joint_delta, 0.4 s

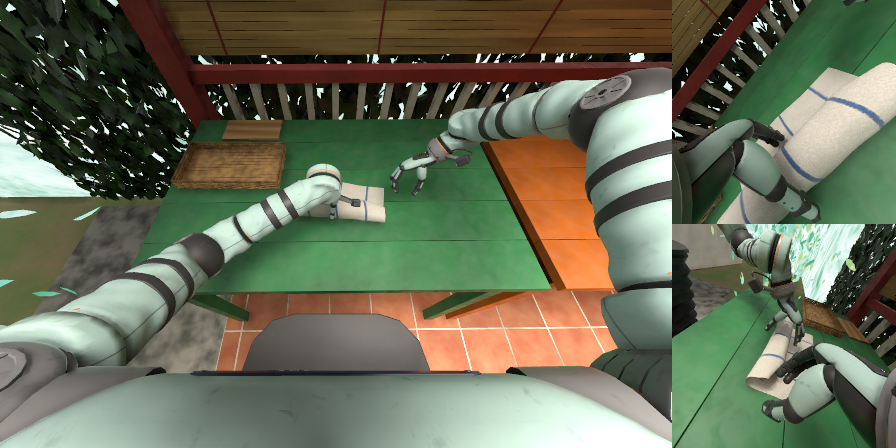R joints 96 41 -138 60 -149 -71 -65, 509 -198 110, -40 8 -91, 27 96 -4, 34, tips 13 16 104, 17 62 105, 4 63 105. L joints 47 15 -49 84 45 -95 83, 509 7 41, -10 1 -100, -99 9 10, 81, tips 13 10 103, 18 -88 105, 4 -89 105. Torso joints 295. Base. Head 0 55. Camera 103 -1 608, 51 0 -86, 0 -100 0

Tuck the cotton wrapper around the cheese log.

R501500500500500500500501t500499500i500500500m500501500 L450538430587290586575500t500500501i500500500m500499500 B500500500 E500500
